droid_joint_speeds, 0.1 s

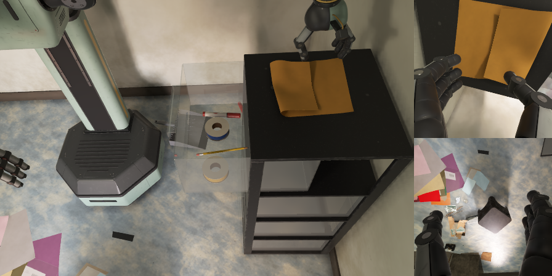R joints 121 -8 -116 70 -71 39 78, 554 78 938, 0 0 -100, 0 100 0, 126, tips 0 -75 145, 23 74 147, 0 74 147, -23 74 147. L joints -22 133 -67 57 4 65 -153, 252 883 1004, -2 14 -99, 13 -98 -14, 66, tips 0 43 145, 23 -42 147, 0 -41 146, -23 -41 147. Torso joints 608. Camera 897 646 1560, -57 -7 -82, -2 100 -8

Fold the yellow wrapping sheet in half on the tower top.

[0.00, 0.02, 0.00, 0.02, 0.00, -0.01, 0.00, 0.00, 0.000, 0.000, 0.000, 0.000, 0.000, 0.000, 0.000, 0.000, 0.000, 0.000, 0.000, 0.000, -0.24, -0.42, 0.21, -0.65, 0.05, 0.31, 0.02, 0.53, 0.000, -0.045, -0.005, 0.000, 0.021, 0.000, 0.000, 0.025, 0.000, 0.000, 0.020, 0.000, 0.000]
